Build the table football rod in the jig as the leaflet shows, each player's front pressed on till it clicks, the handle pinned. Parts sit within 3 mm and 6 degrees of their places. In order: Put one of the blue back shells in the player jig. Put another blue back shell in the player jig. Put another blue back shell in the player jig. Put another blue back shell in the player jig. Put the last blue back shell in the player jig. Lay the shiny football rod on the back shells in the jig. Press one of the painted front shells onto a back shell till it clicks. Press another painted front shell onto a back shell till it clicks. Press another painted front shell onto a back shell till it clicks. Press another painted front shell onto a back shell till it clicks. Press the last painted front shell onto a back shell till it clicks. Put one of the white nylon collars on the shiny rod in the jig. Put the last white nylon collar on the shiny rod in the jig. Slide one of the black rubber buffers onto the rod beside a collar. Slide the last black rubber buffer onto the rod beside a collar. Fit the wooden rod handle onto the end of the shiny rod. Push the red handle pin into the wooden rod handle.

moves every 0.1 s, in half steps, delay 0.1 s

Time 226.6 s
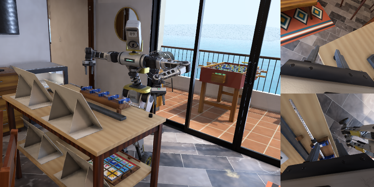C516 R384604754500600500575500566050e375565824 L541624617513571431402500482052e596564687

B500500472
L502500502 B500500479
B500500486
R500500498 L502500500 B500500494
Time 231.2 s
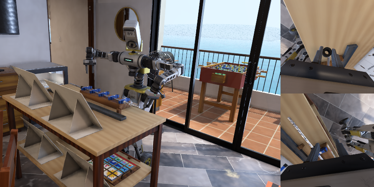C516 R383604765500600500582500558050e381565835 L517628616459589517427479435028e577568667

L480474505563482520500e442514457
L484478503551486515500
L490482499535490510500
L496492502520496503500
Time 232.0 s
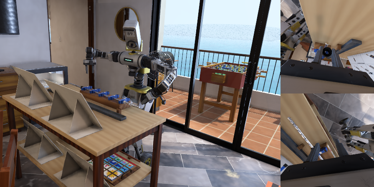C516 R383604765500600500582500558050e381565835 L513623617445571545436500423028e565571659

hold
L498522504
L494542506
L489554509
L487550509
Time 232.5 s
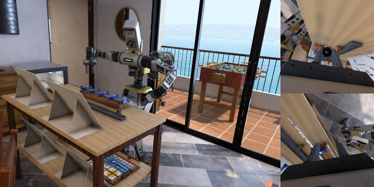C516 R383604765500600500582500558050e381565835 L512628617445571545436500423028e565574659

L485534511
L485516513
L485504513
L487500511
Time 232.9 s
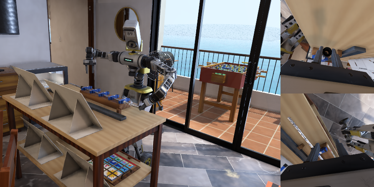C516 R383604765500600500582500558050e381565835 L509635620446571545436500423028e565575660

L487500509
L487500509
L487500509
hold
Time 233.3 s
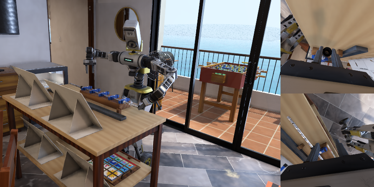C516 R383604765500600500582500558050e381565835 L508635621445571545437500423028e566575660

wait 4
L502502498
hold
hold
hold
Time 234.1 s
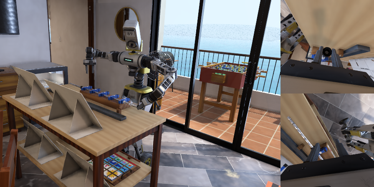C516 R383604765500600500582500558050e381565835 L507635622445570545436500423028e566575660

L485502511
L471502524
L460502534
L456502536
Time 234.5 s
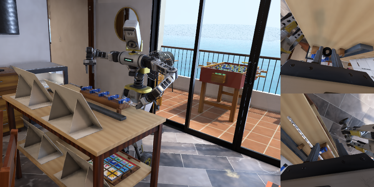C516 R383604765500600500582500558050e381565835 L503635625445571545436500423028e567575660

L456502534e502494500
L458502534e500490498
L456502534e498498498
L456502534e496502498
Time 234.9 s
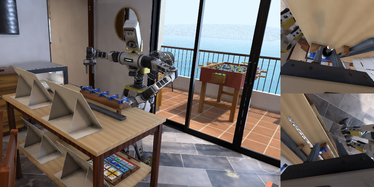C516 R383604765500600500582500558050e380565835 L493635633446571545436500423028e568573661

L458502534
L460502532
L464502530
L469502524
